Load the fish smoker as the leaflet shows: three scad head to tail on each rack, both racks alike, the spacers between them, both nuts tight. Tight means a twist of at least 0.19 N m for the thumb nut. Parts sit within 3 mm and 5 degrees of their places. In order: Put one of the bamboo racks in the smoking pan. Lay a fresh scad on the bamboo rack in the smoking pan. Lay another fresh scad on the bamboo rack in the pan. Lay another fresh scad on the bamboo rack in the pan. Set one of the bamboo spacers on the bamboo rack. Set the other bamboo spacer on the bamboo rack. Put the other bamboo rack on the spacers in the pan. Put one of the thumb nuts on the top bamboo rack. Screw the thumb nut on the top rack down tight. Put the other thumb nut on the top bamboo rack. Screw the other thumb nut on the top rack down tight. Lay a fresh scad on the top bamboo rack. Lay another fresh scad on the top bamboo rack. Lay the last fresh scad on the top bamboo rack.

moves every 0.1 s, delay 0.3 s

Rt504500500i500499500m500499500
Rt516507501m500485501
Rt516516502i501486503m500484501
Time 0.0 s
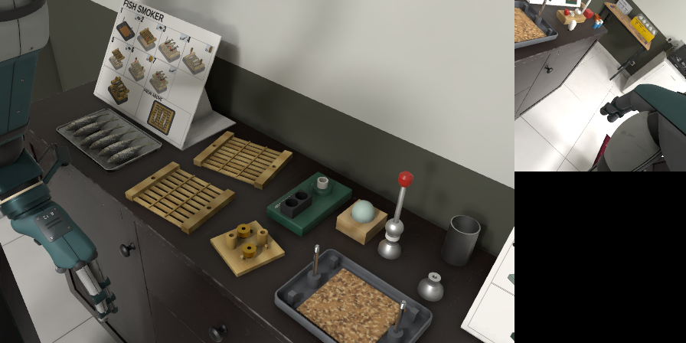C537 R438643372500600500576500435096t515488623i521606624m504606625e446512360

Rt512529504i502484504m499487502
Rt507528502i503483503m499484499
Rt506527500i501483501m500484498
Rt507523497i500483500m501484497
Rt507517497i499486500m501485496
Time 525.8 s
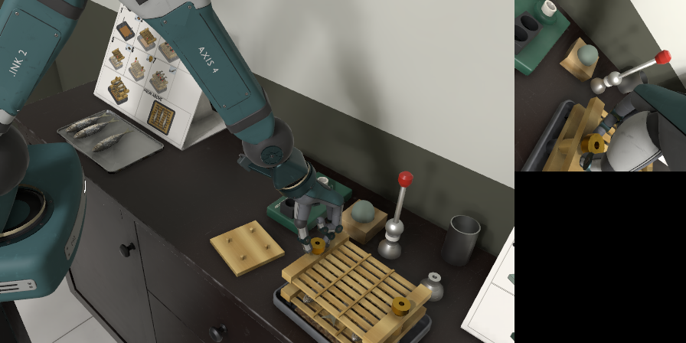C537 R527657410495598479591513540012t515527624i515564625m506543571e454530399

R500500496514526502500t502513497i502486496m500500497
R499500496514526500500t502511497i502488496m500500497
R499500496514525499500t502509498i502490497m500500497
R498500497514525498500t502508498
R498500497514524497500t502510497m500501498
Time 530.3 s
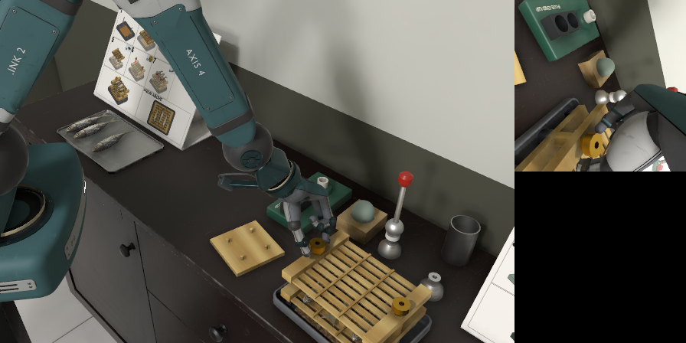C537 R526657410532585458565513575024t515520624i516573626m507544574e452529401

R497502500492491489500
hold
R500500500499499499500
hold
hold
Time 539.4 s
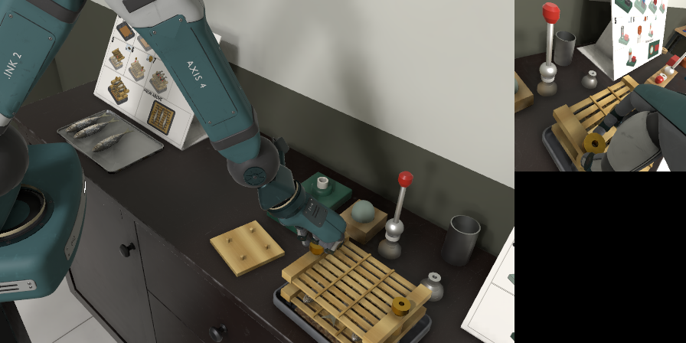C537 R527657409507592539588513455011t514528624i516565625m506543564e454530396

R497502499515514488500
R497502499514513487500
R497502499513511487500
R498503499512508488500
R499502499507505493500
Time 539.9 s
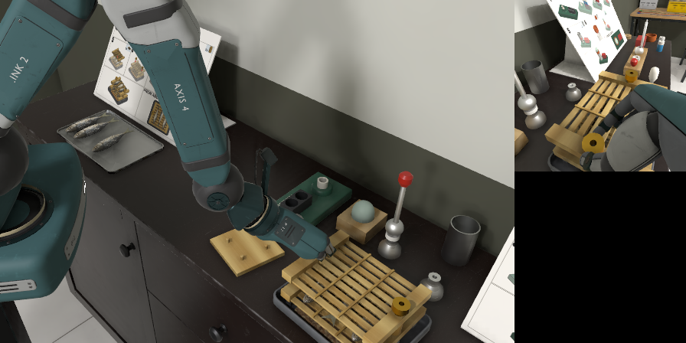C537 R526658409539573556573513433012t515528624i516565625m506544563e460534395

hold
hold
R501498501495496506500t502511497i501490497m500501500
R503497501489492512500t500504499i500497499m500501500
R503497501486489514500t500499500i500501500m500499500
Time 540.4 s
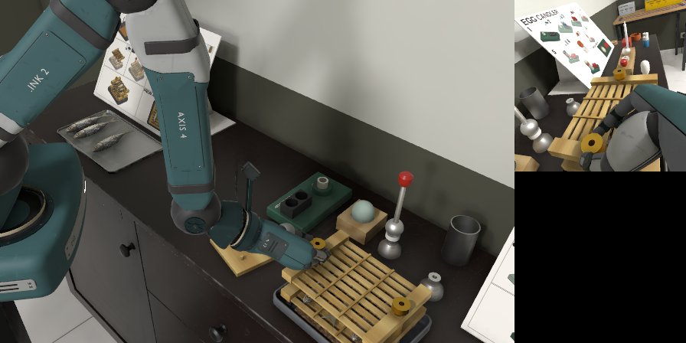C537 R526658409554559561568513428012t515527624i516564625m506544563e465539396

R503497501485487514500t500497500i500503500m500499500
R503497502484485513500t500495500i500505500
R504497503484482512500t500494500i500508500m500499505
R504497503484480511500t500496500m500498507
R503498503484478510500i500504500m500498507
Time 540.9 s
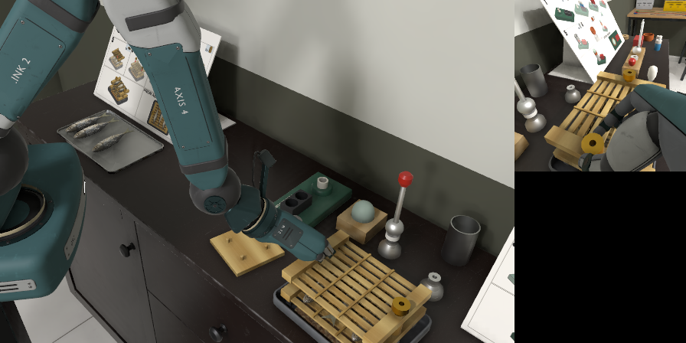C537 R527658409528580552577513438016t515524624i515566625m506544562e455531395

R502499502484477508500m500500506
R502499502484475506500m500501505
R502499503484474504500
R501500504485473502500m500501502
R500500505485472501500
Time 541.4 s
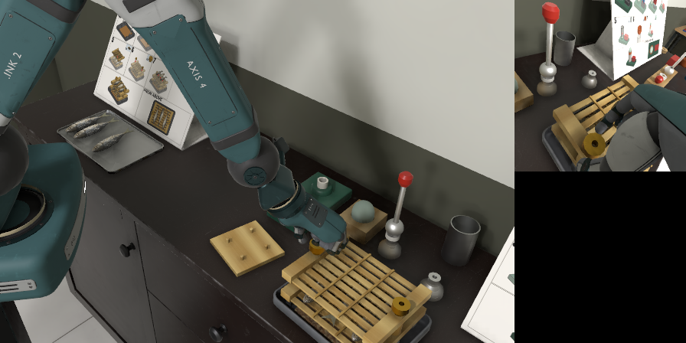C537 R527657409496596528594513469023t515520624i515574625m506542571e454530396

R500500504485472500500
R500500504486473498500
R499501504486473497500
R498501504486473495500
R497501503486473493500
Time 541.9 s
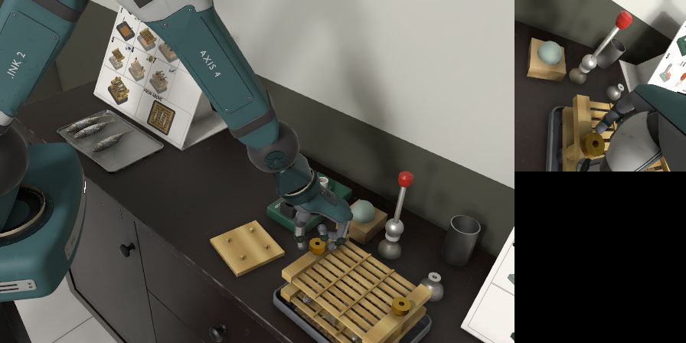C537 R527658410488599494598513517024t515520624i515574625m506543574e454530398

R497500502486475492500
R497501503487476491500
R496501502487478490500
R496501501487480488500
R496502501488481487500
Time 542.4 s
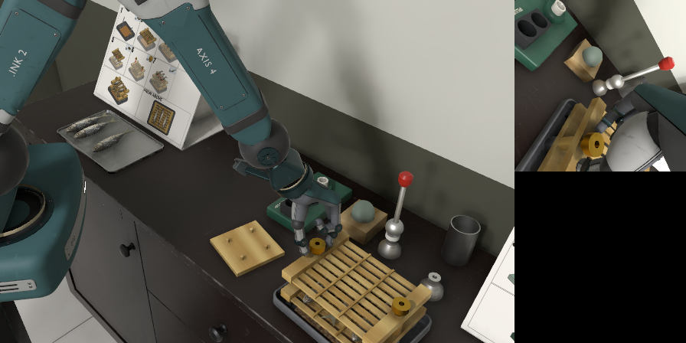C537 R526658410510594466579513560024t515520624i515574625m506543574e453530400

R496502501489483486500
R497502501490486486500
R497502500491488486500
R499501500494493491500
R500501500
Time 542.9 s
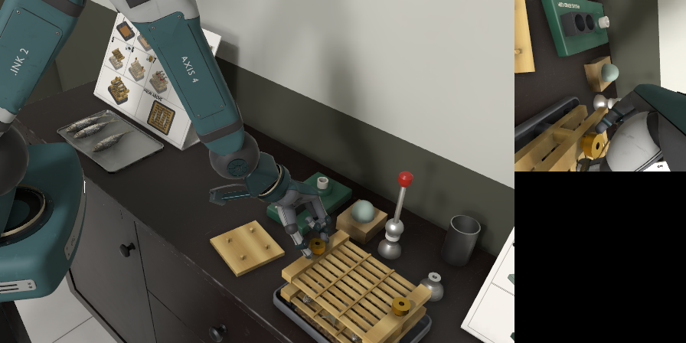C537 R526658410546577456557513581024t515520624i515574625m506543574e454531402

hold
hold
R501499499504505506500t500505500i500495500
R503498499508510512500t500501500i500499500
R504497499510513514500t500506499i500494499m500500499
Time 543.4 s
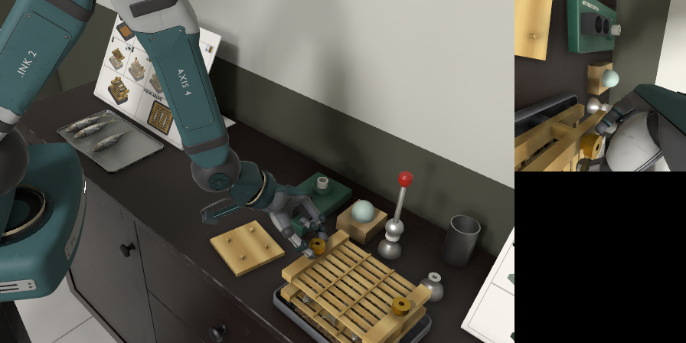C537 R526658410557569455551513585024t515520624i515574625m506543574e456532402

R503498500510514513500t500503500i500496500m500500501
R503499500511516513500
R503498499512518512500t500502501i500497501m500500501
R503498499512519511500t500502501i500496500
R503498499512521510500t500503501
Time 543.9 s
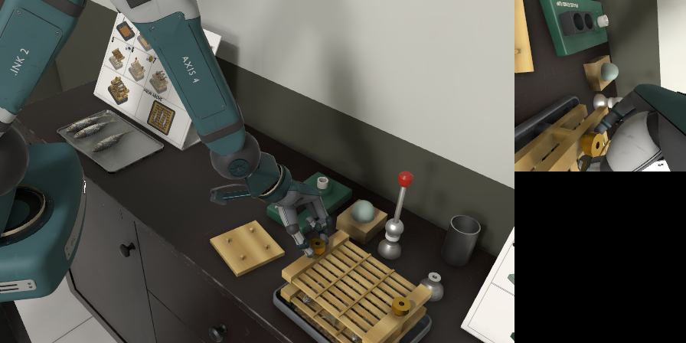C537 R526658410532585458565513575016t515525624i516568625m506543574e453530401

R504499498513522509500t500501500
R503499497513523507500t501507498i501491498m500500498
R502499497513524506500t502514496i502486496m500500497
R501500497513525505500t502516495i502485495m500500497
R501500496513526503500t501514496i501486496m500500497
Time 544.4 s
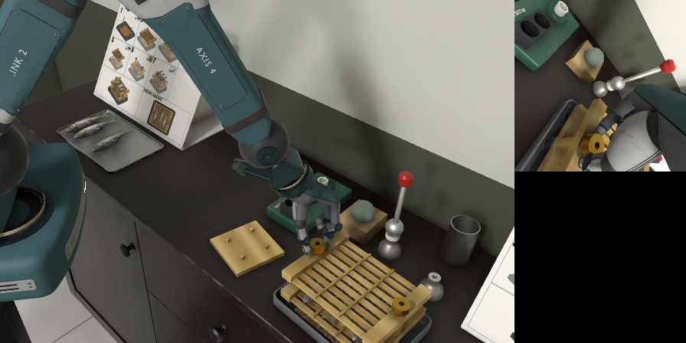C537 R527658410500597474587513547014t515525625i516566626m506543574e454530399

R500499496513526502500t501509498i500491498m500500497
R500499496513526501500t501507499i501493499m500500497
R499500496514526500500i501492498m500500497
R499500496514525498500m500500497
R498500496514525497500m500500497
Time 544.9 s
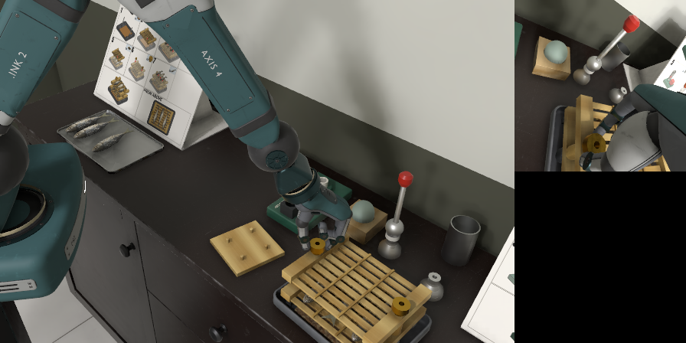C537 R527658410487599503599513504012t515527624i515565626m507543570e454530397

R497500496514524496500
R497501496515523494500t501505499i501493499m500501498
R497501497515521493500t501506498i501492498
R496501497515520492500t501507498i501491498
R496502497515518490500m500501499
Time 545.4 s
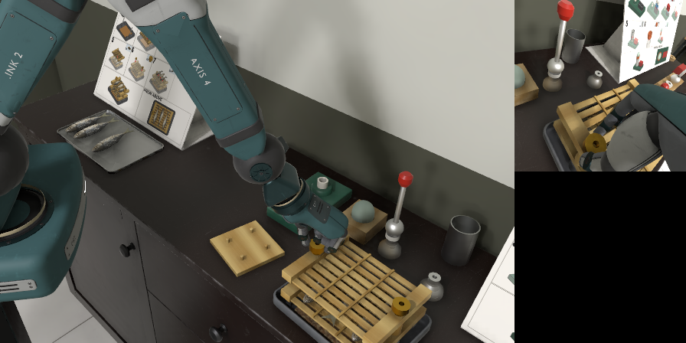C537 R527658410501594534591513462012t515527624i515566626m507543566e454530396

R496502498515516489500t502508498i501489497
R496502498514514488500t502511497i502487496m500500499
R496503498514512487500m500500499
R497503499514511487500t502512497i502487496
R497502499512509488500t502514496i502485495
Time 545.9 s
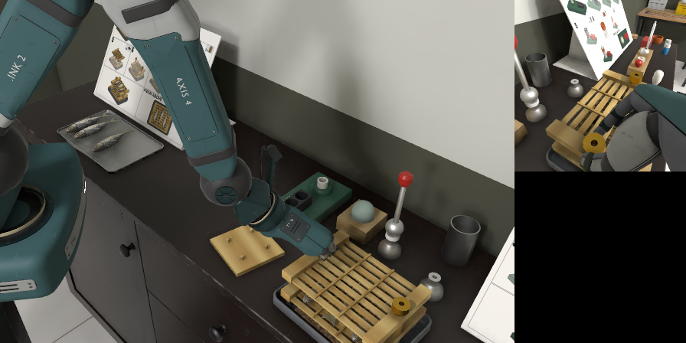C537 R526658409532578554576513436013t514528624i515565626m507545564e458533395

R498501499507505492500t502515496i502484495
Rt503515496
R499500500t503516496
hold
R500500500499499501500t502512497i502488497
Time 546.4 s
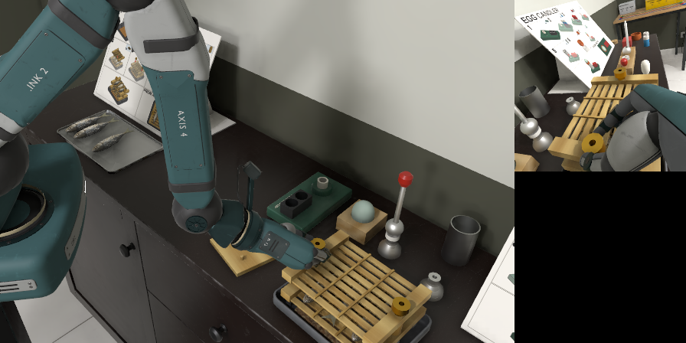C537 R526658409554558561568513428012t514527624i515564625m507545563e465539396

R501499501494496506500t501504499i501496499
R502497501489492511500t500499500i500501500
R503497501486489514500t500497500i500503500
R503497501485487514500t500495500i500505500
R503497501484485513500t500493500i500508500m500499505
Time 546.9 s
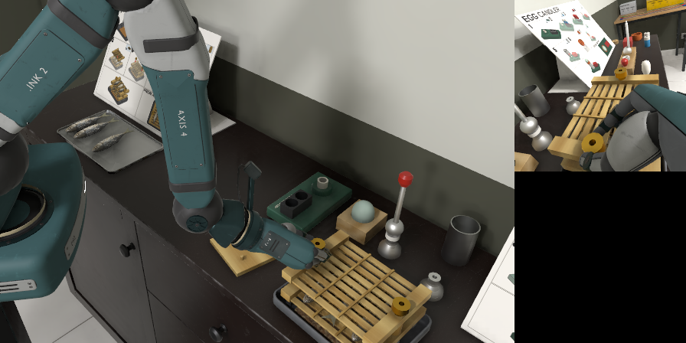C537 R526658409548565559570513430013t515527624i515565625m507545563e461535396

R503497501484483512500t500495500i500506500m500498507
R503497502484480511500t500498500m500498508
R503498502484478510500m499500506
R503498502484477508500m499501504
R503498503484475506500
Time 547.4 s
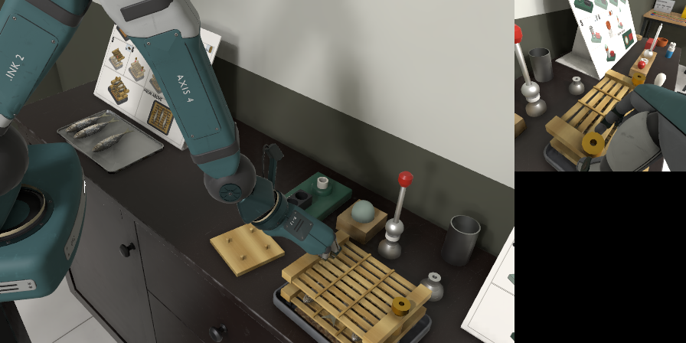C537 R526658409514588545584513448023t515520624i515573625m507543568e454530395

R502499504484474504500m500500502
R501500504485473502500i500499500
R501499504485472501500
R500499504485472500500
R499500504486472498500
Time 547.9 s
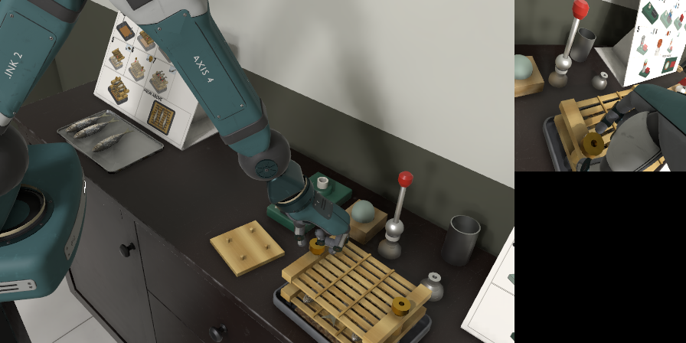C537 R527657409489598515598513488024t515520624i515574625m506543574e454530397

R498500504486473497500
R498501503486473495500
R498501503486474494500
R497501503486475492500
R497501503487476490500
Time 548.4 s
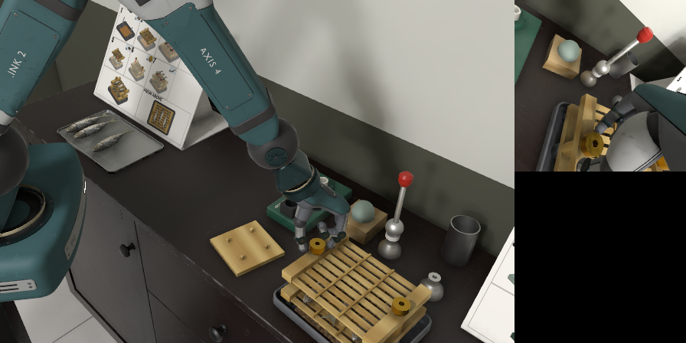C537 R527657410494598481592513536023t515520624i515573625m506543574e453530399

R496501502487478489500
R496501501487480488500
R497502501488481487500
R497502501488483487500
R497502501489486486500
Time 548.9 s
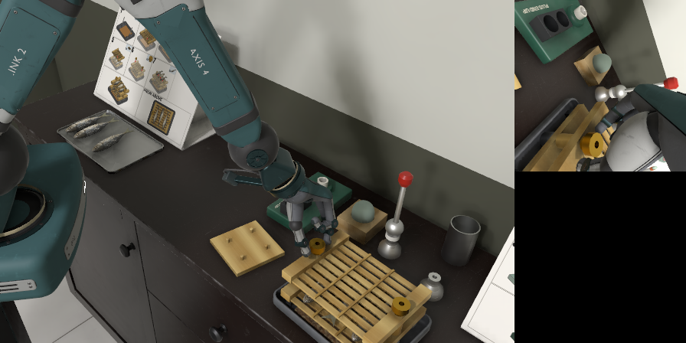C537 R526657410525588460570512571023t515520624i515573625m506543574e452529401

R497502500491489486500
R498502500495494492500
R499501500498498497500
hold
hold
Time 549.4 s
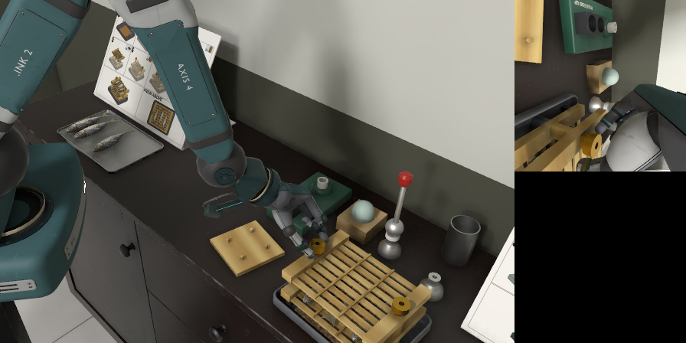C537 R526658410556570455552513585023t515520624i515573625m506543574e455531402

R502499499504505506500t500504500i500495500
R503498500508509512500
R503497500510512514500t500504500i500495500
R503497499510514514500t500504500i500495500
R503498499511516513500i500495500
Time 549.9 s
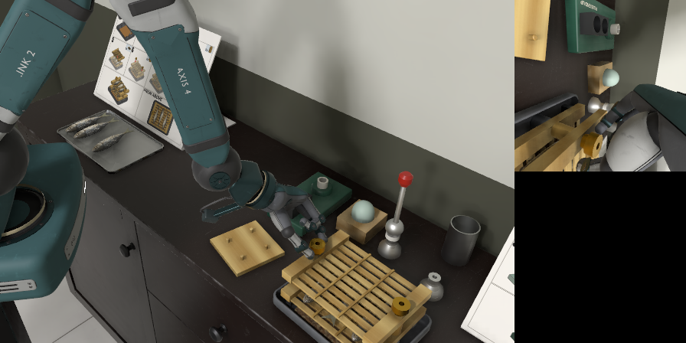C537 R526658410551574455554513583020t515522624i515571626m506543574e454530402

R504499499512518512500t500503500i500499500
R503499499512520511500t500504500
R503499498512521510500t500504499i500493498m500500499
R503499497512522508500t501509498i501486497m500500497
R502499497513523507500t502513496i502482495
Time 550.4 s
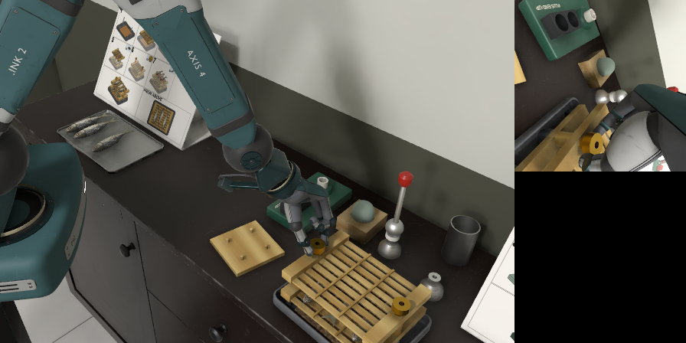C537 R526658410518591462574513566014t515526624i515567626m506543574e453529400

R501499497513525506500t502514496m500500497
R501499496513525505500t502515496i503483495m500500497
R501499496513525503500m500500497
R500499496513526502500m500500497
R500499496514526501500i502484495m500500497
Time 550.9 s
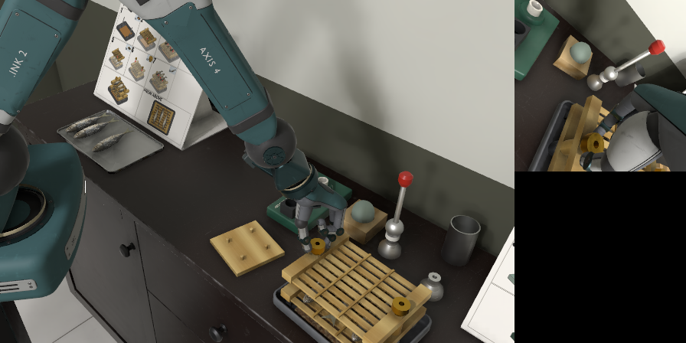C537 R527657410491598485594513531011t515528624i515565625m506543571e454530398

R499500496514526500500t502513496m500500497
R499500496514525498500t502513497i501486496m500500497
R498500496514524497500t502512497m500500497
R498500497514524496500i501487496
R497500497515523494500t502511497i502488496m500501498
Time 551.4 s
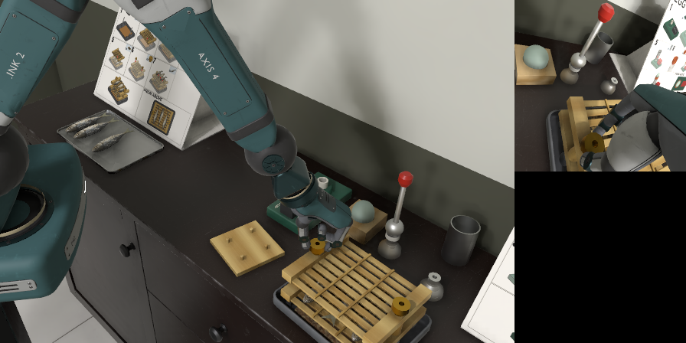C537 R527657409489598516598513486012t515528624i516565626m506544566e454530396

R497500497515522493500t502510498i502489497
R497501497515520492500
R497501498515518490500t502512497i502487496
R496502499515516489500t503513497m500501500
R496502499514514488500
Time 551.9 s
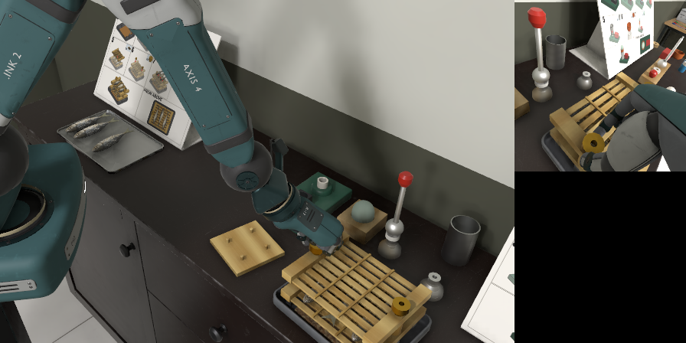C537 R527657409512589544585513449013t514527624i515565625m506544563e454530395

R496502499514512487500
R497503499514511487500
R498503499512509488500
R498501500507505493500
R499500500
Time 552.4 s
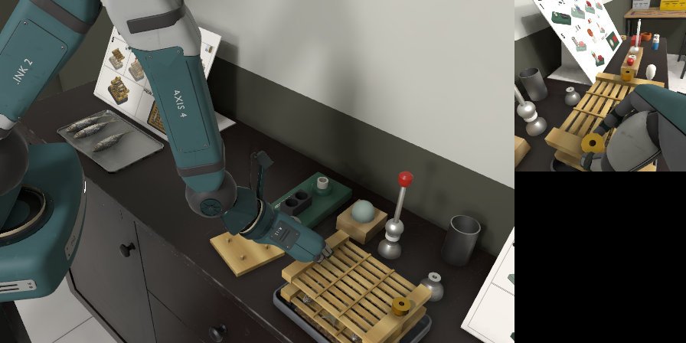C537 R526658409544568558571513431013t514528624i515565625m506545563e462536396

hold
Rt503514496i502487496
R500500500499499501500t502510497i501490497
R501498501494496506500t501503499i501497499
R502497501489493511500t500499500i500501500
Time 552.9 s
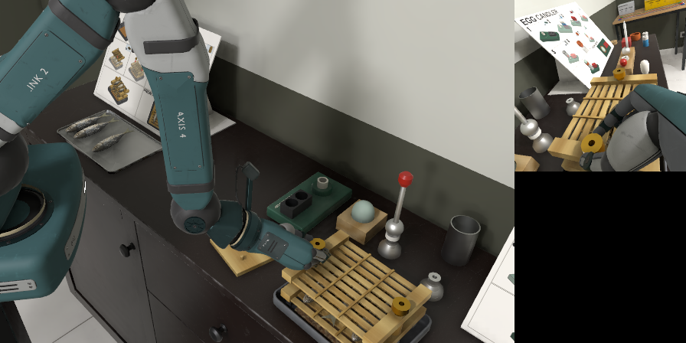C537 R526658409553559561568513428013t515527624i515565625m506545563e465539396

R503497501487490513500t500497500i500503500
R504497501485487514500t500495500i500505500
R503497502484484513500t500493500i500508500m500499505
R503497502484482512500t500495500i500506500m500498507
R503498502484481511500t500498500i500503500m500498507
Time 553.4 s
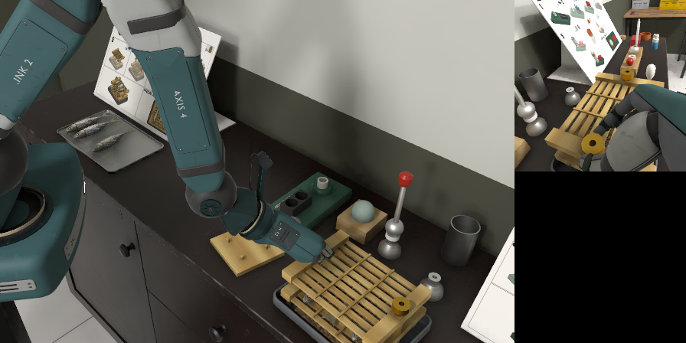C537 R526658409532578554576513436017t515524624i515568625m506545563e457532395

R504498502484479510500m500500506
R503498503484476508500m500500504
R502499503484475506500m500500503
R502499503484474504500m500500502
R502500504485473502500
